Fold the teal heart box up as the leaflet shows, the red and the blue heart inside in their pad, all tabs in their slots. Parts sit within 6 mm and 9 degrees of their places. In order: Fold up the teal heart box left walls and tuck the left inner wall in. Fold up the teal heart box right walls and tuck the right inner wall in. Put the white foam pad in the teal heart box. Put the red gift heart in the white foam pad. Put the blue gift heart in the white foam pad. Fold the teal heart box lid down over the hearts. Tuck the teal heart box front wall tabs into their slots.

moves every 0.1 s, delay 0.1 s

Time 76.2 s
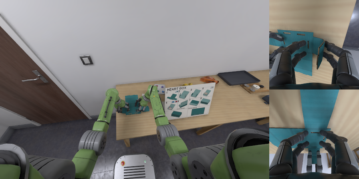C550 R505686349460591494516500401030t518477647i518523647m482523647r482477647e540631277 L472687345527596504404527490048t518533647i518469647m482468647r482533647e449619267 E497549

L509491501499500508500t500503499r500501500
L511492501499500507500r500498500
L512492501499500505500t500495499i500506499m500506499r500494499
Ri500503502 L513493501t500487498i500516497m500516497r500484497
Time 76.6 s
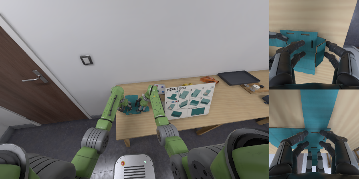C550 R505686349460591494516500401030t518477647i518523647m482523647r482477647e540631277 L476683345517599503402517490055t518538646i518467646m482466646r482537647e452617268 E497549

L511494501t500479496i500526493m500526493r500473493
Ri500503502 L503491500500500498500i500522493m500522493r500476493
Ri500503501 L494488499501500496500t500492499i500510498m500510498r500488498
L493483499501500496500t500496500i500502501m500502501r500494500
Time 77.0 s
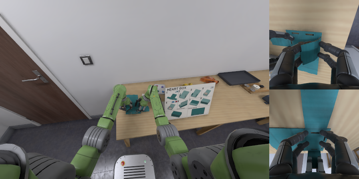C550 R505686349460591494516500401030t518477647i518523647m482523647r482477647e540631277 L478679345517599503402517490012t518518643i518491640m482490640r482516642e453615270 E497549

L493479499500500497500t500497501i500500502m500500502r500496501
L486481498500500494500t500505503i500487505m500487505r500509504
L476487496501500490500m500485505r500511504
Rt501497500e500500499 L468495495501500488500m500487504e483506490
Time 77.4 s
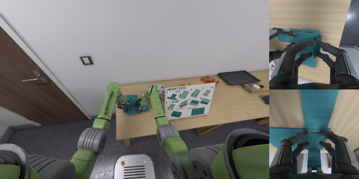C550 R505686349460591494516500401031t518477647i518523647m482523647r482477647e539631277 L473672345525597504404526490018t518519645i518485644m482485645r482518645e450613267 E497549

L466503495501500487500t500502501m500496501r500503501
L471508496501500487500r500499500
L480509497501500489500
L490506499501500494500
